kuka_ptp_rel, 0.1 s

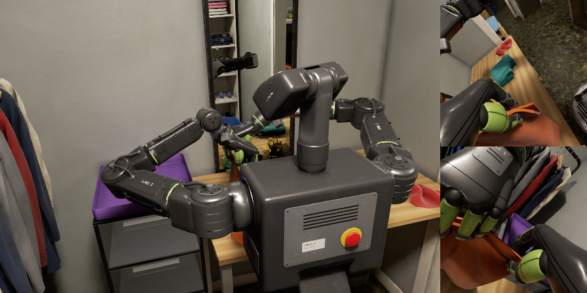R joints 102 27 -94 89 130 -46 -37, 474 59 1075, 1 26 -96, 4 96 26, 2, tips 16 42 122, 21 59 125, 4 59 124, -13 55 122, -28 56 109. L joints 86 43 -63 122 104 -75 -5, 344 55 1072, 0 0 -100, -7 100 0, 1, tips 17 -38 126, 22 -56 127, 7 -52 126, -13 -47 122, -28 -49 110. Torso joints 408. Base. Camera -564 313 1580, 90 -18 -40, -22 -97 -6

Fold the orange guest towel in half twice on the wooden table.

R: PTP_REL {A1 -0.62, A2 1.34, A3 0.37, A4 0.43, A5 -0.03, A6 -0.61, A7 -0.87}
R: GRIP(0.0)
L: PTP_REL {A1 0.05, A2 -1.63, A3 -0.65, A4 -0.11, A5 -1.26, A6 0.45, A7 1.36}
L: GRIP(0.0)
